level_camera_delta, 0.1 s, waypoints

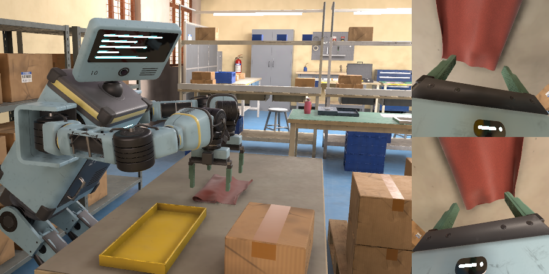R 18 401 1266, 0 100 1, 97 1 -26, 103. L 73 400 1468, 0 100 0, -96 0 27, 104. Base. Camera 449, 0 19 98, 100 -1 0

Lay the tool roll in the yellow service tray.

R503499509499500499500 L502500508499500500500 B500493500
